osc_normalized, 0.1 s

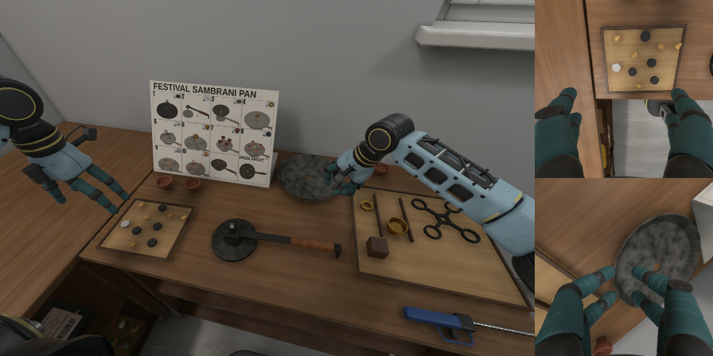R 587 -91 79, 23 24 -94, 55 76 33, 19, tips 19 -18 131, 19 17 131, -19 18 131, -19 -18 131. L 343 455 166, 0 0 -100, 0 -100 0, 112, tips 19 66 131, 19 -66 131, -19 -66 131, -19 66 131. Base. Head 12 45. Camera 133 18 522, 69 15 -71, 21 -98 0

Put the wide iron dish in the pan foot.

[0.013, 0.004, -0.011, 0.013, 0.006, -0.037, 0.65, 0.000, 0.000, 0.000, 0.000, 0.000, 0.000, 0.000, 0.000, 0.000, 0.000, 0.000, 0.000, 0.000, 0.000, 0.000, 0.000, 0.000, 0.000, -1.00, 0.000, 0.000, 0.000, 0.000, 0.000, 0.000, 0.000, 0.000, 0.000, 0.000, 0.000, 0.000, 0.000, 0.000, 0.000, 0.000, 0.000]
